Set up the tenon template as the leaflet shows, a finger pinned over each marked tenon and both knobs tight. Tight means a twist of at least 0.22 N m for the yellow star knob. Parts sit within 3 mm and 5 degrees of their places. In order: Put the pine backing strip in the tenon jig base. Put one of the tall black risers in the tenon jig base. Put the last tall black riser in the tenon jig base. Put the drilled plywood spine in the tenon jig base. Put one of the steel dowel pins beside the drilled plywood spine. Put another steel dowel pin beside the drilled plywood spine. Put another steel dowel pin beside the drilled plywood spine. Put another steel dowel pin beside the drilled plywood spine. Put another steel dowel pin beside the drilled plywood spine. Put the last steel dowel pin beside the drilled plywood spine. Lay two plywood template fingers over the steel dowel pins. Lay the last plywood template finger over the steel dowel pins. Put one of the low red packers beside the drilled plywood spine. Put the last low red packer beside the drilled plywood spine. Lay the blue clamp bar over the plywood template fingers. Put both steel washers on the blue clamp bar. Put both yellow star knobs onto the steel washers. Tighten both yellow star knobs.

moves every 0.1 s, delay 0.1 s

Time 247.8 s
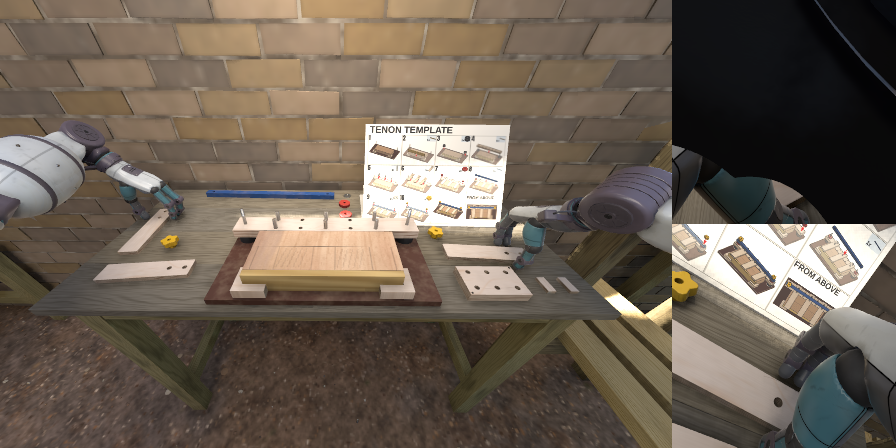C536 R612601356501600500510500599066t521515653i530601655m506601655e663552227 L357601399500600500400500493068t521486653i529398655m506398655e352555295

R500502500i500501500 L500502500
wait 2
Li501500499
hold
Rt500501500i501500499m500499499 Lt500499500m500501500
Rt500504500i500496500m500496500 Lt500496500i500504500m500504500
Rt500508500i500492500m500492500 L500501500t500492500i500507501m500508500
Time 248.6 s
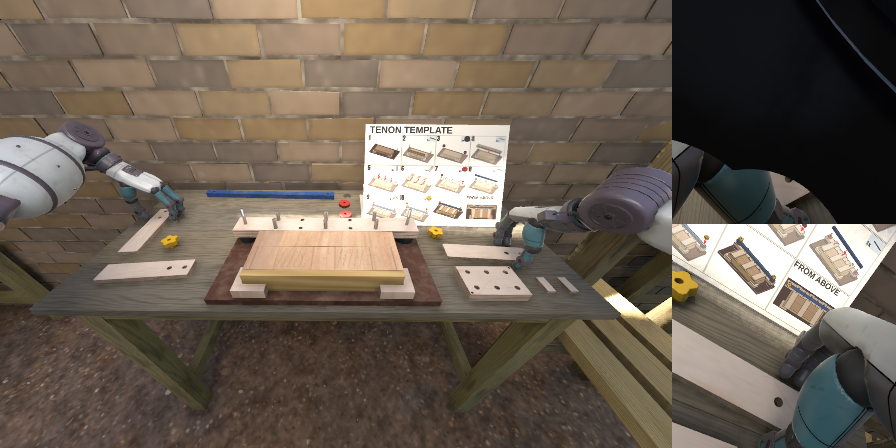C536 R612601356501600500510500599065t521515653i530601654m506601654e662552227 L357601399500600500400500493068t521486653i530398654m506398654e352556295

Rt500511500i500490500m500490500 Lt500489500i500510501m500511500
Rt500511500i500489500m500490500 Lt500489500i500511500m500512500
Rt501506499i500496499m500498499 L500502501t500491500i500505500m500505500
R500502501t501516497i500492498m500496498 Lt500503500i500505500m500500499
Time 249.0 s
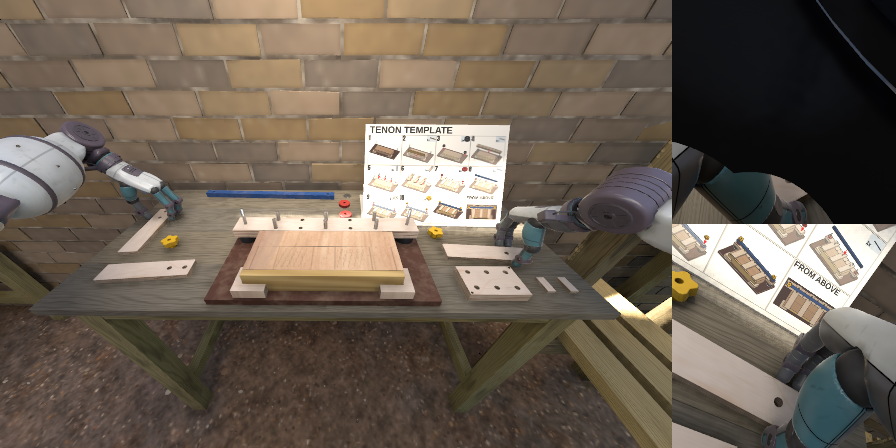C536 R612601356501600500510500599047t521523653i530590655m506591655e662552227 L357601399500600500400500493047t521476653i530408655m506409655e352556295

Rt502526494i500486497m500493498 Lt500496499i500504499m500503499
Rm500492498 Lt501485497i499511498m500507498
Rt502526494i499484497m500490498 Lt502474494i499516496m500509498
Ri499484497 Lt502474494i499516496m500509498
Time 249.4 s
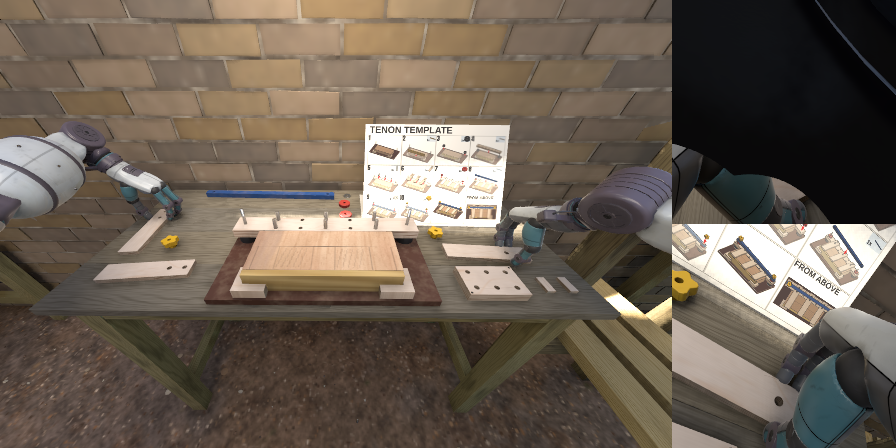C536 R612601356500600500510500599044t521525653i530590654m505590654e662552227 L357601400500600500400500494044t522475653i530411654m506410654e352556296

R500500500 L500500500t502473494i500517496m500510498
R500499500 L499499500t502474494
R500498501 L499498500
R500497501 L500496500t502475495
R500495500t502524495i500485497 L500495500t501476495i500515497m501509498
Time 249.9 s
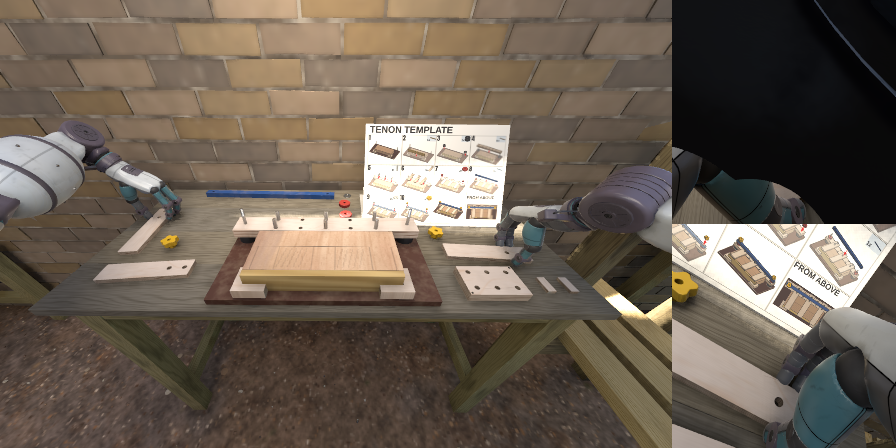C536 R612600356501600500510500599044t521525653i529589654m505590654e662552227 L357600399500600500400500493044t522475653i530411654m505411654e352555295

R499494500 L500495500t501477495m501508498
R499494500 L500495500t501478495i499514497
R500494500t502523495i500486497m501492498 L500494500t501479496i499513497
R501493500500500501500t502522495i500487497 L500493499t501480496i499512497m500507498
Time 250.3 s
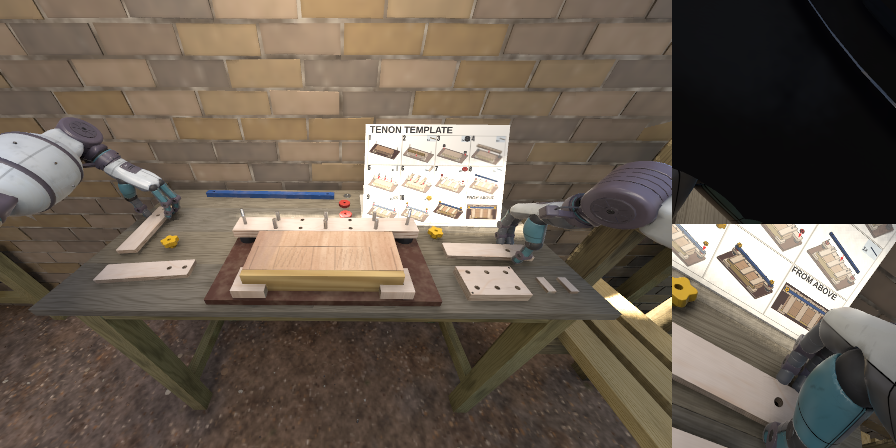C536 R612598356501600500510500599044t521525653i530589654m505590654e662552227 L357598399500600500400500494044t521476653i530411654m506411654e352555295

R501494500 L500494499t501481496
R500496500 L500496500
R500498500 Li500512498
hold
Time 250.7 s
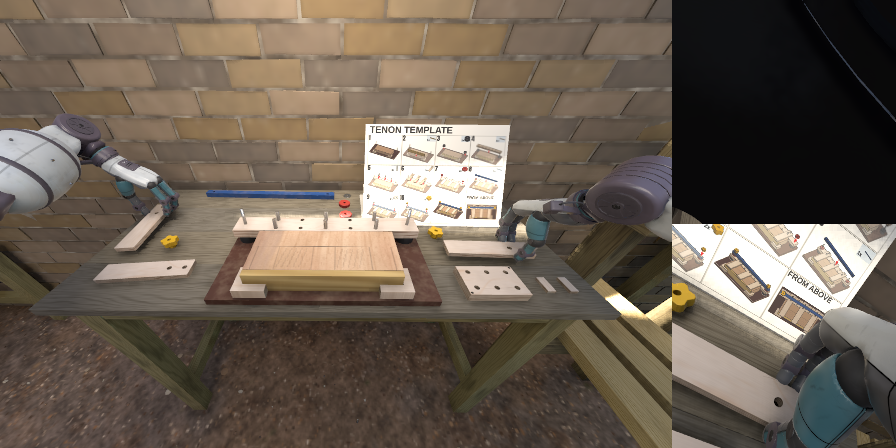C536 R612596356500600500510500599044t521525653i530589654m506590654e662551228 L357597399500600500400500493044t521476653i530411654m506411654e352554295

Lt501480496
hold
Lt501481497
hold
hold
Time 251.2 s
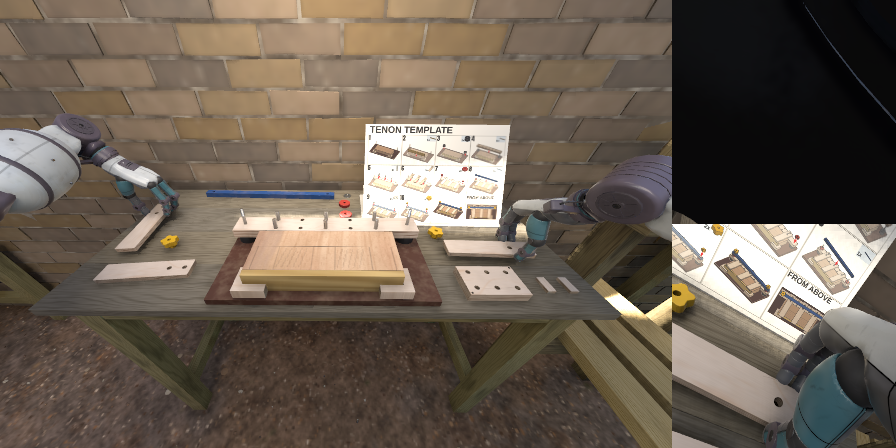C536 R612596356500600500510500599044t521525653i530589654m506590654e662551227 L357597399500600500400500493044t521476653i530411655m506411654e352554295

R500497500500499500500 L500497500
R499493499500498500500 L500494500t501482497i500510498m500506499
R499487499500496500500 L501489499t501483497
R498482499500494500500 L503485499
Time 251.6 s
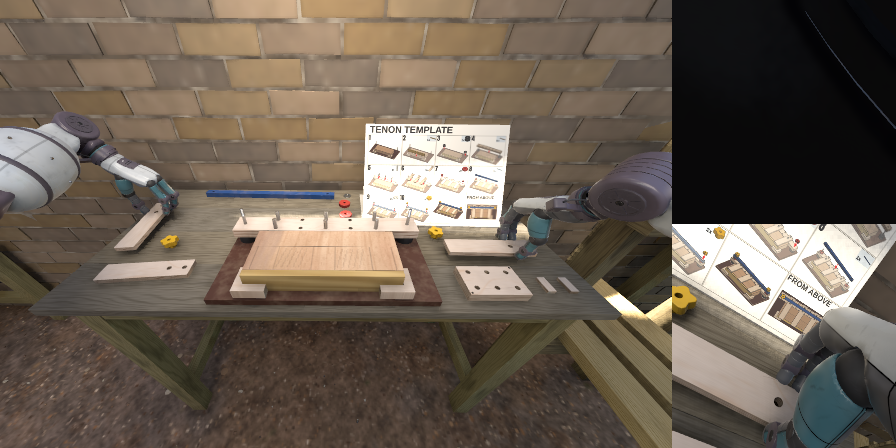C536 R611594356500600500507500600044t521525653i530589654m506590654e663551227 L357594399500600500400500493045t521476653i530411655m506411654e352553295

R496477500500491500500 L504479500
R493475500500488501500 L507475500
R491477500500486501500 L512474498
R489480501500484500500 L517475494
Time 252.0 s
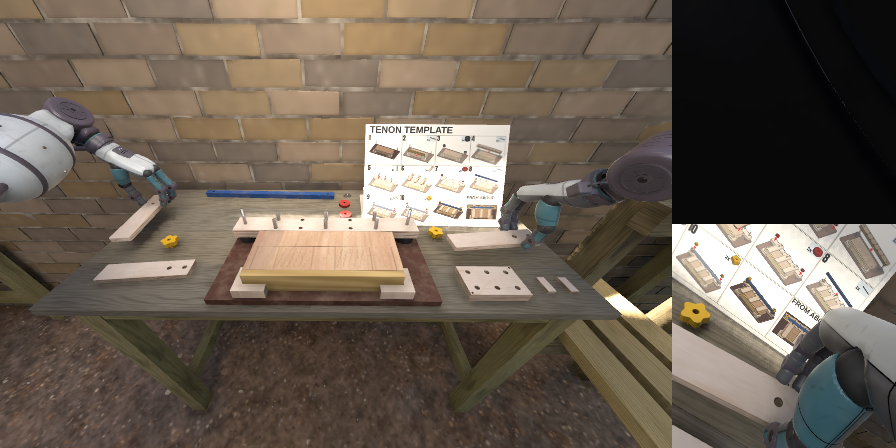C536 R609584356500600500491500600044t521525653i530589654m506590654e663549228 L360585399500600500400500493045t521476653i530411655m506411654e352551295

R486482501500484500500 L522479491499501500500
R483483501500484501500 L524482488
R482485501500484501500 L525485487500501499500e489497488
R482487501500484500500e497496512 L526487487500501499500
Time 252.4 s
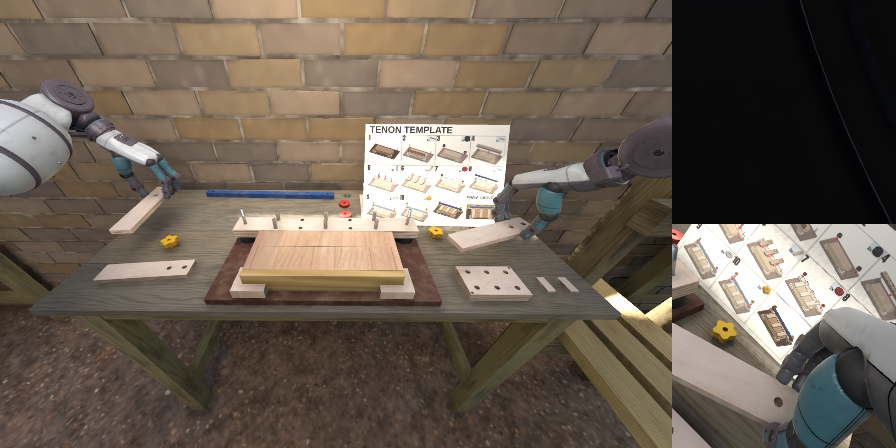C536 R602577356500600500468500595044t521525653i530589654m506590654e661548232 L370577394499600500400499495045t521476653i530411655m506411654e348550291

R481488501499484500500 L527489487500502499500
R479488501500483501500 L528490486
R477491501499483501500 L527492486499501499500
R476491502500484500500 L528492487499501499500
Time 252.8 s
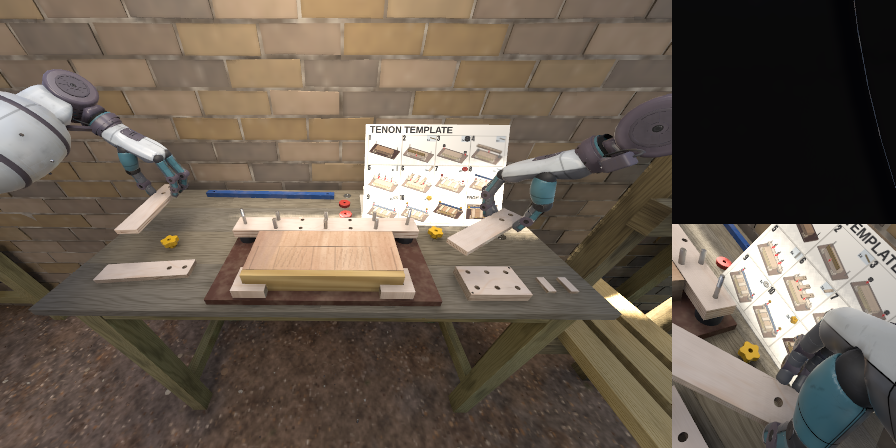C536 R594573357500600500447500585044t521525653i530589654m506590654e660548239 L381573389499600500400499497045t521476653i530411655m506411654e345549287

R475491503500484500500 L528493487
R475493502500484500500 L529494488500501499500
R475494502499484501500 L529494488500501499500
R474495502499484501500e490500523 L530495488
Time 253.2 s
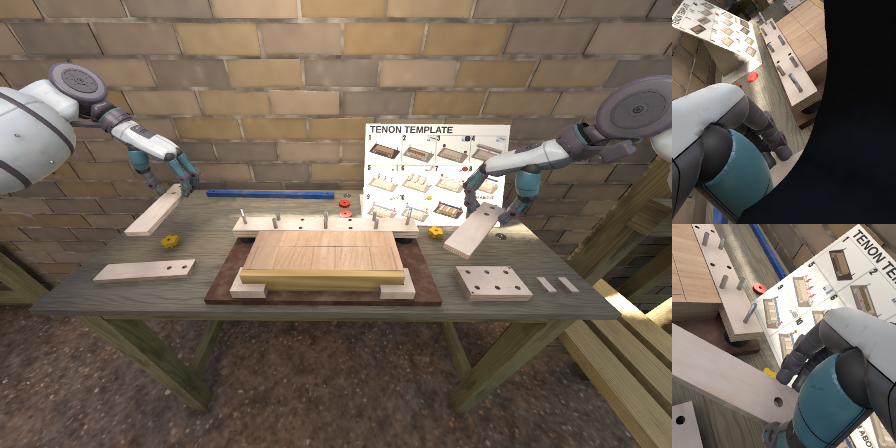C536 R583570358500600500428500570044t521525653i530589654m506590654e656549248 L393570384500600500400500498045t521476653i530411655m506411654e344550285

R472496504500484500500e489500525 L530496488499501499500e499499498
R472496505500484500500e487501527 L530496489499502499500
R470498505499484500500e485503528 L529495490
R470498505499484501500e483503529 L530496491
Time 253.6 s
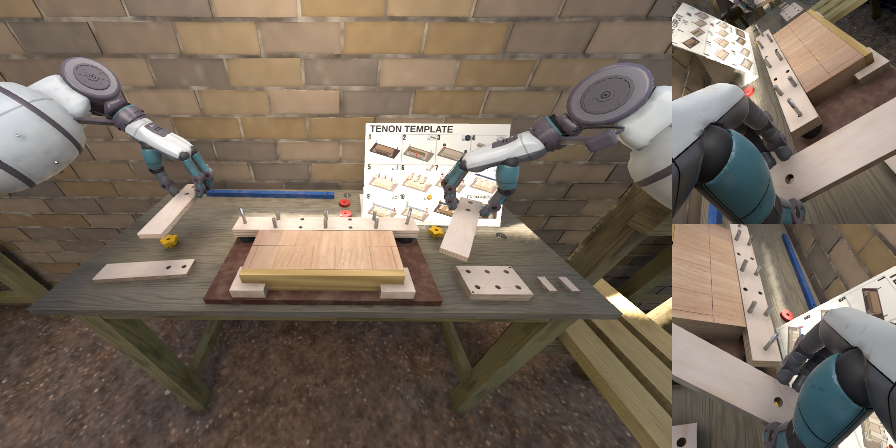C536 R572568359500600500414500551044t521525653i530589654m506590654e651549258 L405568379500600500400500500045t521476653i530411655m506411654e344550285

R469497505499484501500e481502529 L530496491500501500500t500484497i500509498m500505499
R467498505499484500500e479502531 L530497490
R464497507499484500500e476500534 L531496491500501499500
R461497508499484500500e474500535 L531497492
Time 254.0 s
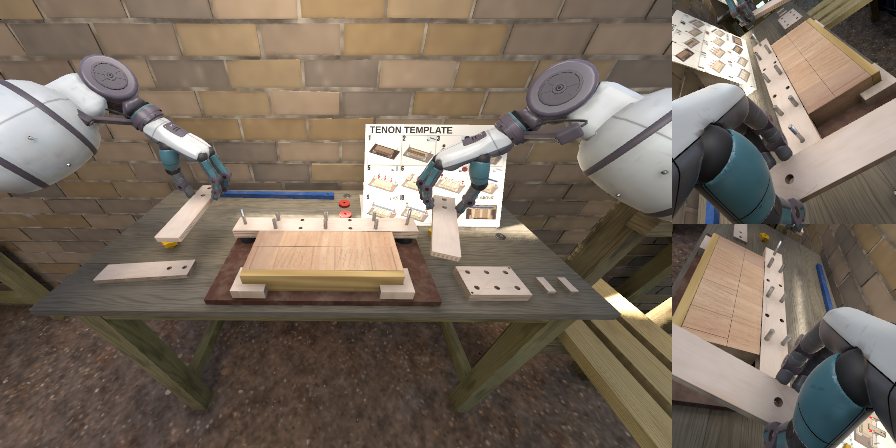C536 R558567362500600499405500530044t521525653i530589654m506590654e643550271 L418567375499600500400499501045t521476653i530411655m506411655e345550287

R459496508499486500500e473499534 L531497493
R460498507499488500500e473500531 L531498492
R461499506499490501500e474501528 L531498492
R462501505499491501500e475501525 L531498493
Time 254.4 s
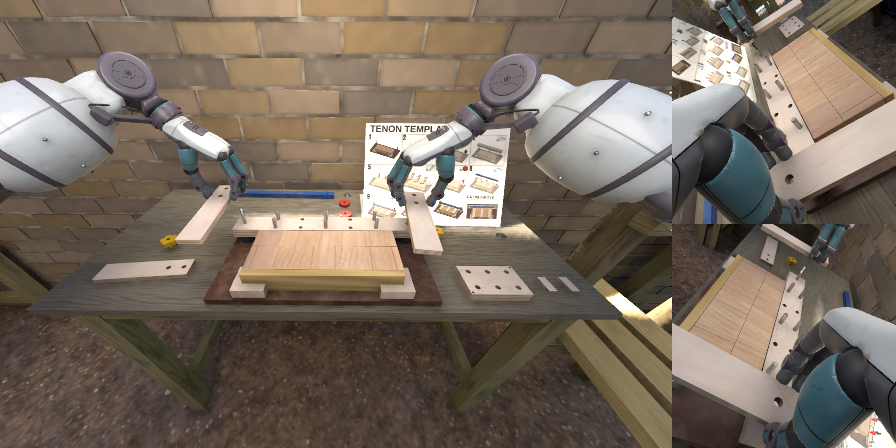C536 R541566365500600498401500512044t521525653i530589654m506590654e632550284 L431566371500600500400500501045t521476653i530411655m506411655e347551290

R463504504499493500500e476502522 L531500494
R466505503499494500500e478502519 L529500496
R471509502e483504514 L526500496
R478512501500498500500 L521500497
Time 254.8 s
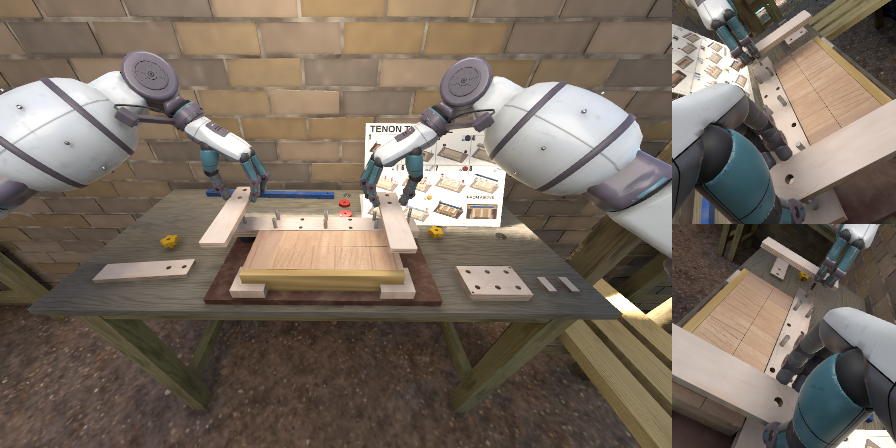C536 R527568366500600496400500503044t521525653i530589654m506590654e623551292 L443566369500600500400500501045t521476653i530411655m506411655e351552294

R488514500 L517500498
R495513499 L514500498
R500510499 L509500498
R501507500 L505499499
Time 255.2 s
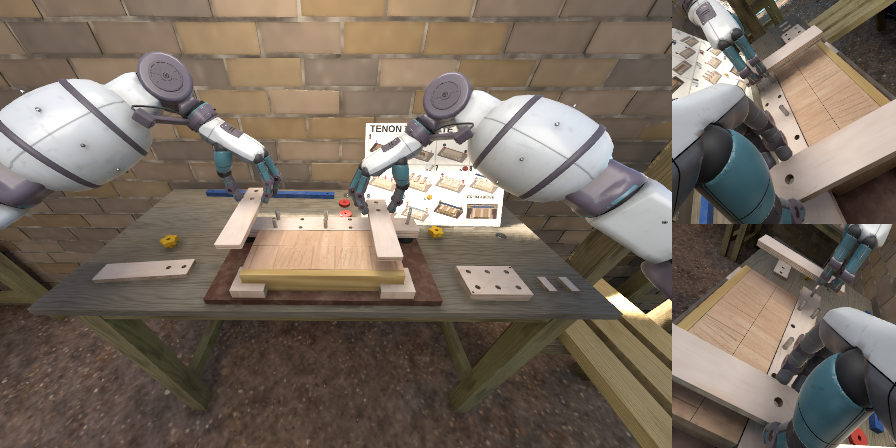C536 R524574366500600496400500502044t521525653i530589654m506590654e621554293 L449566369500600500400500501045t521476653i530411655m506411655e353553297

hold
hold
L500500500
hold
hold
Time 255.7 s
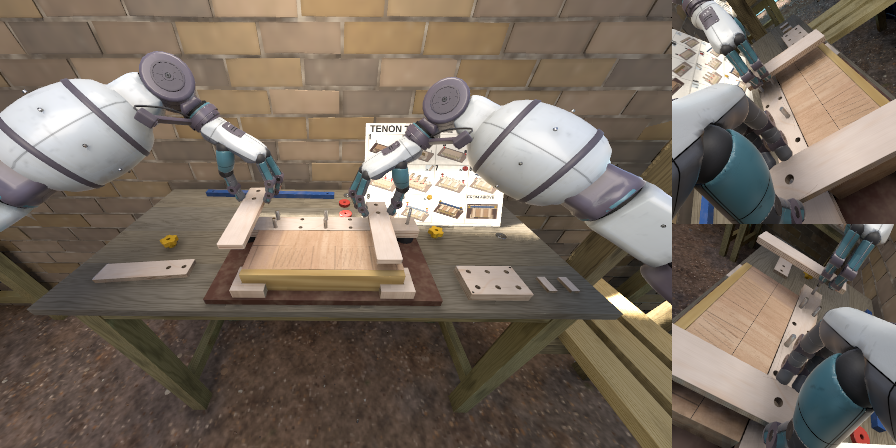C536 R524574366500600497400500503044t521525653i530589654m506590654e621554293 L449566369500600500400500501045t521476653i530411655m506411655e353553297

R499501499t502521496
R498502499
R498503499
R499502500
R500502500
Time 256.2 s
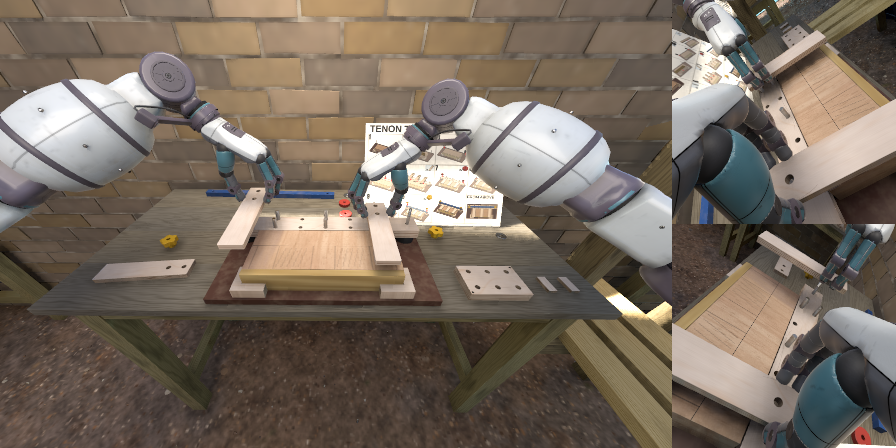C536 R523575366500600497400500503044t521525653i530589654m506590654e621555293 L449566369500600500400500501045t521476653i530411655m506411655e353553297

R500502500 Lt502483497
R500502500
R500502500
R500502500
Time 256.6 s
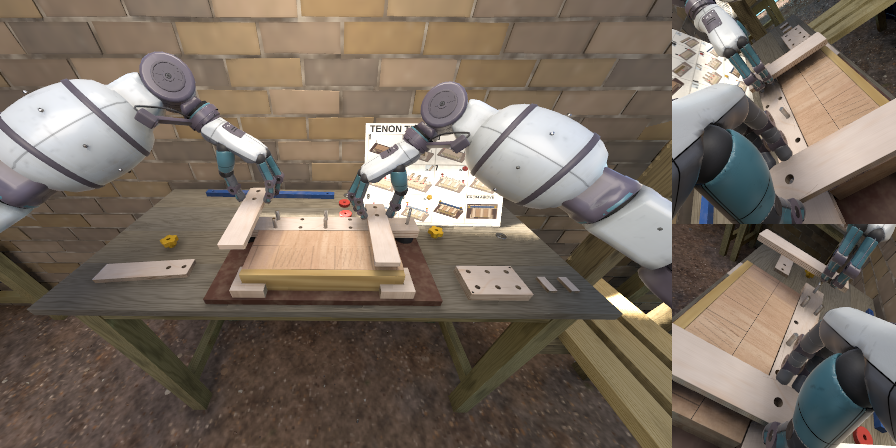C536 R523576366500600497400500503044t521525653i530589654m506590654e621555293 L449566369500600500400500501045t521476653i530411655m506411655e353553297

R500503500
R500503500
R500504500
R501504500
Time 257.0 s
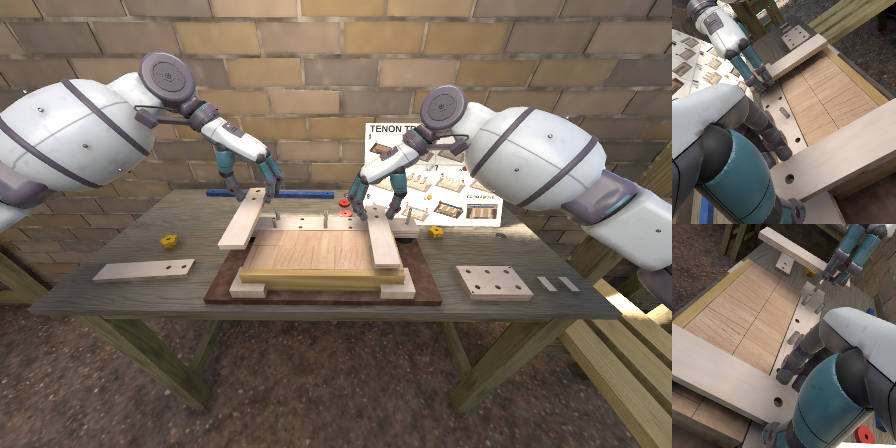C536 R523578366500600497400500503044t521525653i530589654m506590654e621556292 L449566369500600500400500501045t521476653i530411655m506411655e353553297

R500505499
R500505499
R500506500
R500506501
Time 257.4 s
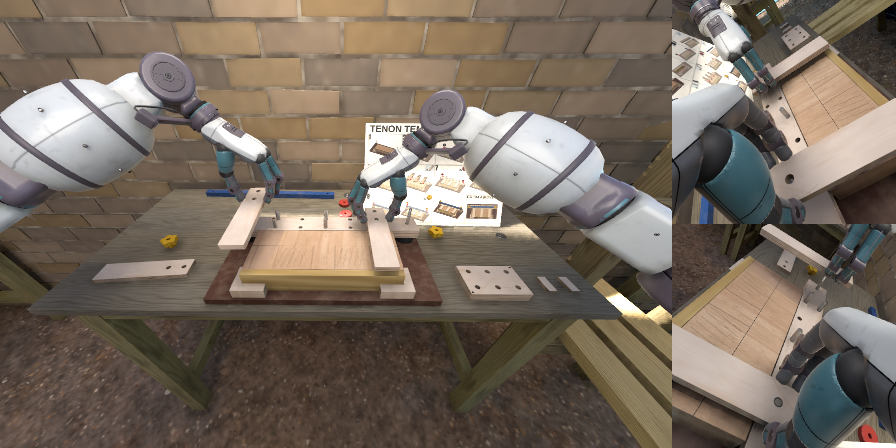C536 R524580366500600497400500503044t521525653i530589654m506590654e621557292 L449566369500600500400500501045t521476653i530411655m506411655e353553297

R499506500
R499505500e501499499
R500504500
R501503500
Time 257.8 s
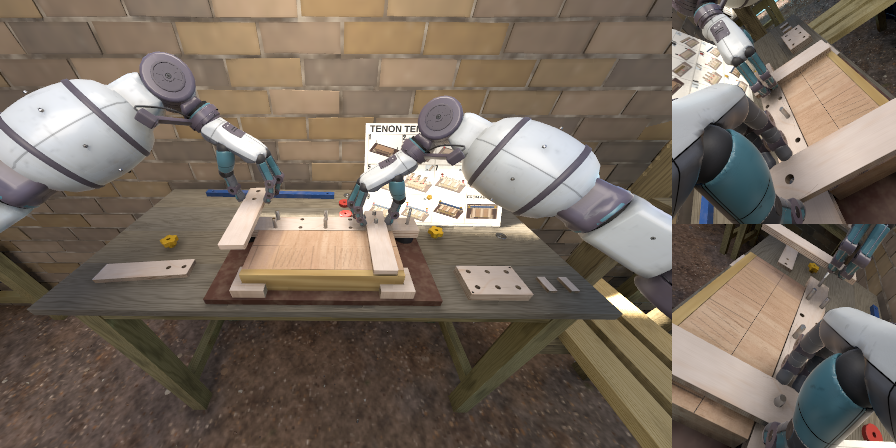C536 R523583366500600497400500503044t522525653i530589654m506590654e622558292 L449566369500600500400500501045t521476653i530411655m506411655e353553297

R501503500
R500502500
R500502500
hold
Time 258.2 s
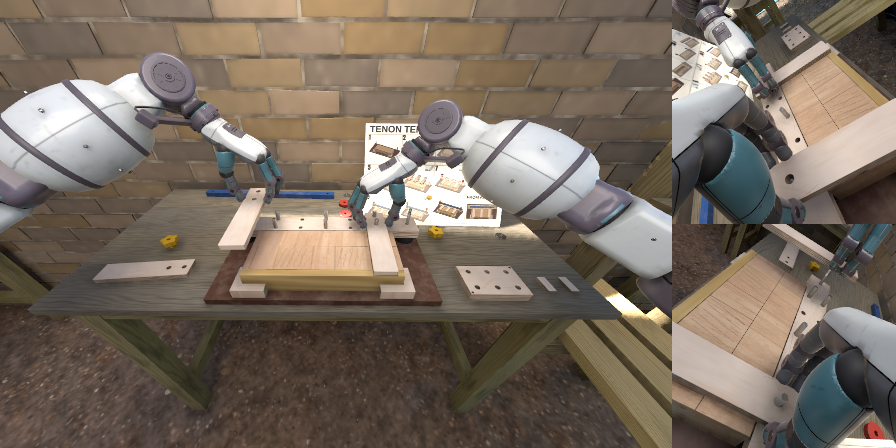C536 R524583366500600497400500503044t522525653i530589654m506590654e622558292 L449566369500600500400500501045t521476653i530411655m506411655e353553297

R500503500
R500500500
hold
hold
hold
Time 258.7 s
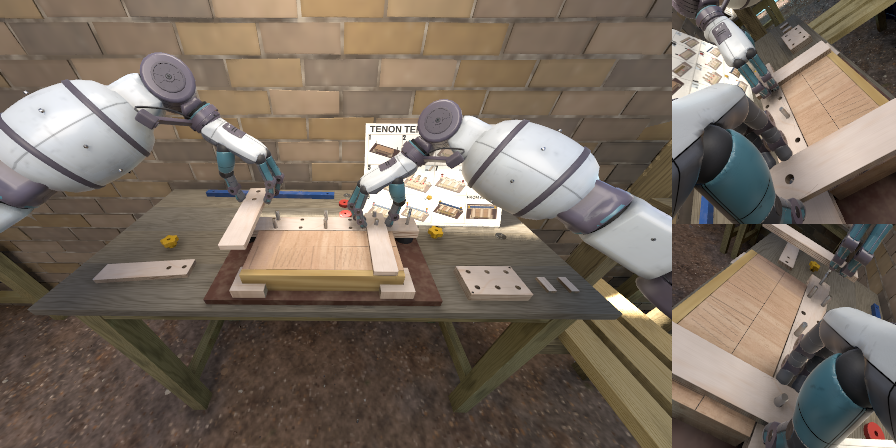C536 R524583366500600497400500503045t522524653i530589654m506590654e622558291 L449566369500600500400500501045t521476653i530411655m506411655e353553297

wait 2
Rt501513498i500492498m500496499
Rt500502500i500499500m500499500
R500499501t500499500i500501500m500501500
hold
R500500500t500499500i500501500m500501500
Ri500501500m500501500
Rt500496500i500504500m500504500
Rt500493500i500508500m500508500
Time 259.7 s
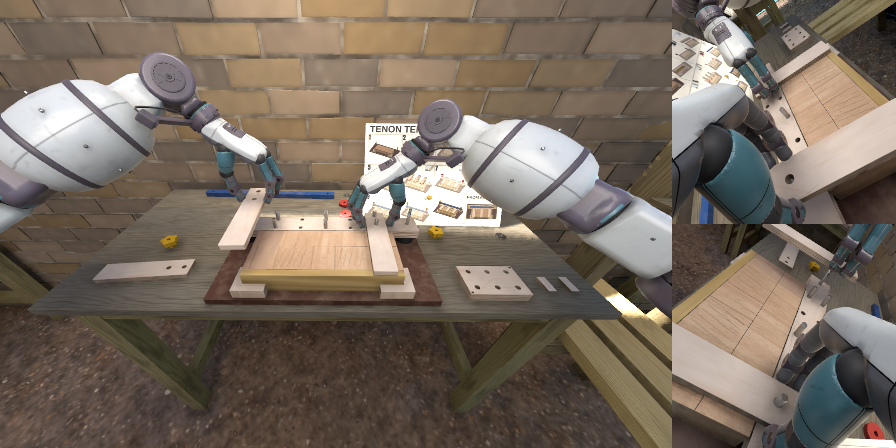C536 R524583366500600496400500503050t522522653i530592654m506592654e622558292 L449566369500600500400500501045t521476653i530411655m506411655e353553297

hold
Rt500497500
hold
hold
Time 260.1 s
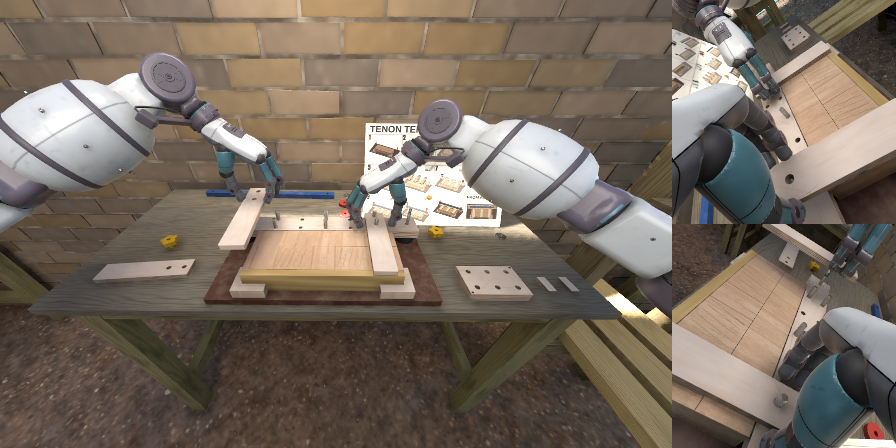C536 R524583366500600496400500503063t521516653i530599654m506600654e622558292 L449566369500600500400500501045t521476653i530411655m506411655e353553297

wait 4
R500498500
R499496500
R500491500
R500487500
R500482500
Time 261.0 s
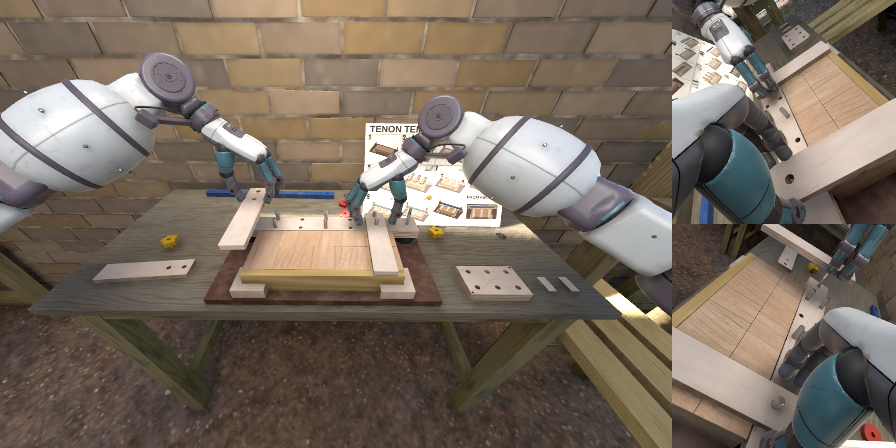C536 R524580366500600497400500503063t521516653i530599654m506600654e621557292 L449566369500600500400500501045t521476653i530411655m506411655e353553297

R501479500
R504476499 L502500500
R509475499e504485499 L505500500
R515477500 L511499499499500500500
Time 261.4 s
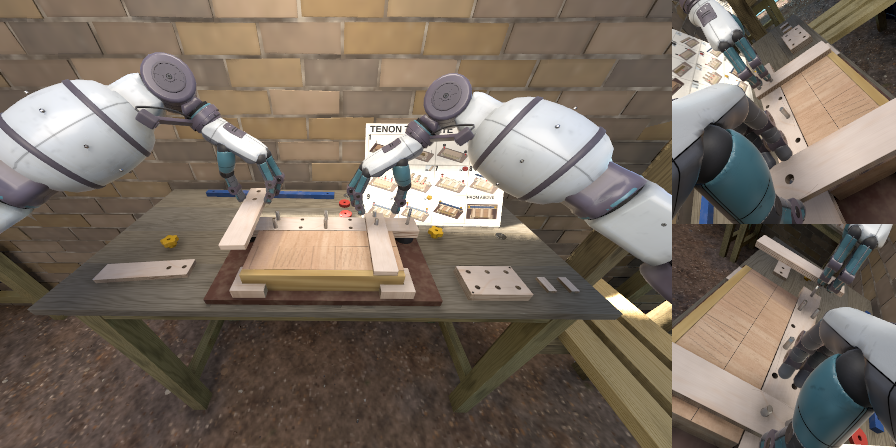C536 R525571366500600497400500502063t521516653i530599654m506600654e622552293 L450566369500600500400500501045t521476653i530411655m506411655e354553297

R520480500500501500500t500501500m500499500 L516499498
R523485501501502500500 L522500498499500500500
R524489502501504500500t500502500i500499500 L525502498499499500500
R524492501501504500500t500501500 L529503498498499501500
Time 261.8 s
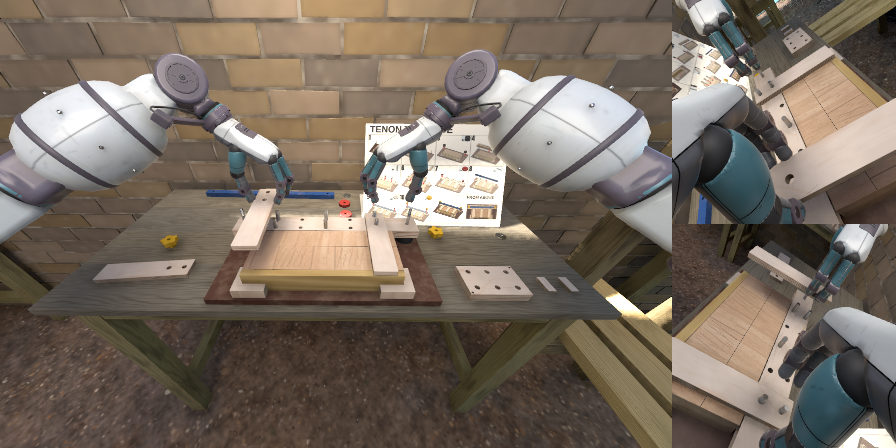C536 R534564366500600498400500506062t521517653i530599654m506599654e626549289 L458566368500600498400500501045t521476653i530411655m506411655e358554301

R523494500501504500500t500501500m500499500 L532503498t500483497
R522496500501504499500t500503500i500498500e514495488 L533503499499500500500e517501516
R519498501501504499500t500501500i500499500 L532503499e516500514
R515498501501503500500t500503500i500498500 L531503498e517501514
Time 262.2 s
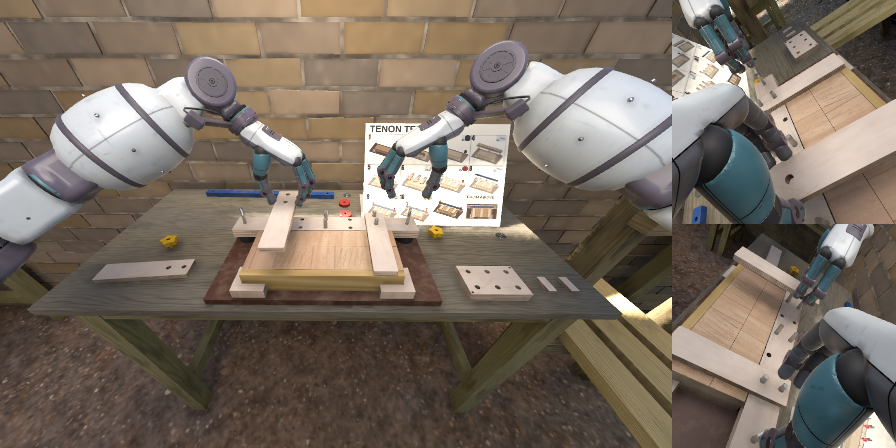C536 R543562366500600499401500511058t522519653i530597654m506598654e631548285 L471568367499600497400499500045t521476653i530411655m506411655e365554308

R511498501501502500500t499500500i500499500 L532504498e518503514
R508501501i500500501 L531507499e518504514
R505501501500501500500t500499500i500501500 L529507500e517504512
L524507500e515504510
